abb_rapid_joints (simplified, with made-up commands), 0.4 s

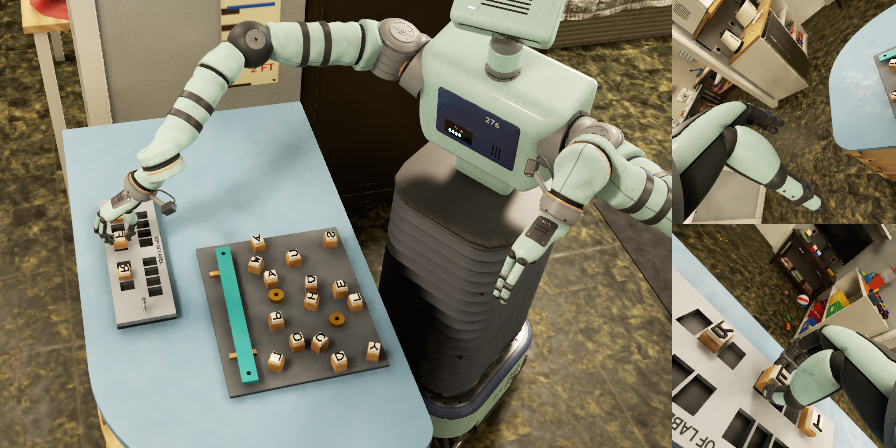R joints 103 62 -120 62 -108 46 -122, 685 -437 50, -1 0 -100, 82 -57 0, 21, tips 13 23 104, 17 56 105, 4 56 105. L joints 89 89 -37 116 124 -112 87, 484 283 336, 0 0 -100, -100 0 0, 81, tips 13 10 103, 18 -89 104, 3 -90 105. Torso joints 182. Base. Camera 1359 541 1308, -57 -39 -72, -63 77 8
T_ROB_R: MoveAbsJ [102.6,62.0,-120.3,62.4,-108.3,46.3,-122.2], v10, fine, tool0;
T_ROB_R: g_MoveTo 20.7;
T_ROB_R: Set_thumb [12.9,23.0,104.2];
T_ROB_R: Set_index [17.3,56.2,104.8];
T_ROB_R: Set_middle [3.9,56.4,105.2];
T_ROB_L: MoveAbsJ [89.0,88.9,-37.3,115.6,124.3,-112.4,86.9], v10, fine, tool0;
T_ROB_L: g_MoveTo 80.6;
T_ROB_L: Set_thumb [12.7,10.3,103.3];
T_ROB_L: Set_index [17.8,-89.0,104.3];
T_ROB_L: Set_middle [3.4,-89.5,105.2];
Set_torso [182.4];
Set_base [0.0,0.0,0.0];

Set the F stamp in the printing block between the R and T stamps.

T_ROB_R: MoveAbsJ [102.3,62.5,-120.1,62.7,-108.5,45.2,-121.9], v10, fine, tool0;
T_ROB_R: g_MoveTo 6.1;
T_ROB_R: Set_thumb [14.8,42.6,97.7];
T_ROB_R: Set_index [16.9,44.8,101.2];
T_ROB_R: Set_middle [4.1,49.5,103.0];
